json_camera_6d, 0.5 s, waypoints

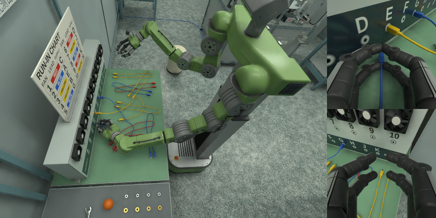R -289 -382 1096, -81 54 20, -40 -78 47, 15, tips 18 -16 146, 18 16 146, -18 16 146, -18 -16 146. L -378 89 998, -71 -41 57, 69 -55 47, 0, tips 18 6 146, 18 -5 146, -18 -8 146, -18 9 147. Base. Camera 941, 11 -56 -82
{"right": {"position": [-0.289, -0.382, 1.096], "rotation": [-0.416, -0.304, -0.857, -0.404, -0.783, 0.473], "gripper": 0.015, "thumb": [0.018, -0.016, 0.146], "index": [0.018, 0.016, 0.146], "middle": [-0.018, 0.016, 0.146], "ring": [-0.018, -0.016, 0.146]}, "left": {"position": [-0.378, 0.089, 0.998], "rotation": [-0.129, -0.728, -0.673, 0.691, -0.553, 0.466], "gripper": 0.000, "thumb": [0.018, 0.006, 0.146], "index": [0.018, -0.005, 0.146], "middle": [-0.018, -0.008, 0.146], "ring": [-0.018, 0.009, 0.147]}, "base": [0.000, 0.000, 0.000]}

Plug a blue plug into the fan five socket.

{"right": {"position": [-0.288, -0.382, 1.096], "rotation": [-0.416, -0.304, -0.857, -0.404, -0.783, 0.474], "gripper": 0.016, "thumb": [0.018, -0.016, 0.146], "index": [0.018, 0.016, 0.146], "middle": [-0.018, 0.016, 0.146], "ring": [-0.018, -0.016, 0.147]}, "left": {"position": [-0.359, 0.039, 0.954], "rotation": [-0.261, -0.673, -0.692, 0.424, -0.724, 0.544], "gripper": 0.000, "thumb": [0.018, -0.008, 0.139], "index": [0.018, 0.015, 0.135], "middle": [-0.018, 0.012, 0.136], "ring": [-0.018, -0.013, 0.135]}, "base": [0.000, 0.000, 0.000]}
